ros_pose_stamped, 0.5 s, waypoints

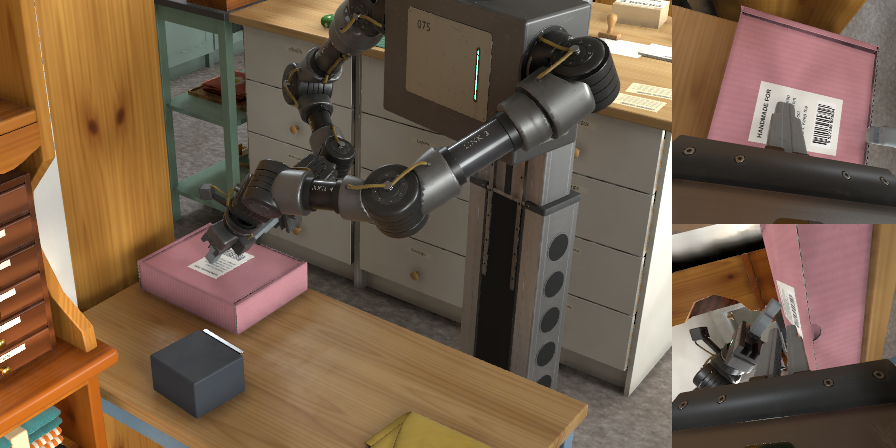R 390 -271 95, 95 24 -22, -21 -5 -98, 9. L 508 -245 88, 14 -58 -80, -97 -23 0, 0. Base. Camera 1425 1277 1109, -55 -69 -47, -78 63 0
right_pose: {position: {x: 0.3901, y: -0.2707, z: 0.0950}, orientation: {x: -0.615, y: 0.482, z: -0.384, w: 0.493}}
right_gripper: {position: 0.0086}
left_pose: {position: {x: 0.5077, y: -0.2446, z: 0.0879}, orientation: {x: 0.744, y: -0.588, z: 0.247, w: 0.198}}
left_gripper: {position: 0.0000}
base: {forward: 0.0000, left: 0.0000, turn_left: 0.000}

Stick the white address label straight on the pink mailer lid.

right_pose: {position: {x: 0.3765, y: -0.2767, z: 0.0959}, orientation: {x: -0.622, y: 0.487, z: -0.376, w: 0.484}}
right_gripper: {position: 0.0093}
left_pose: {position: {x: 0.4860, y: -0.2486, z: 0.0793}, orientation: {x: 0.744, y: -0.588, z: 0.247, w: 0.198}}
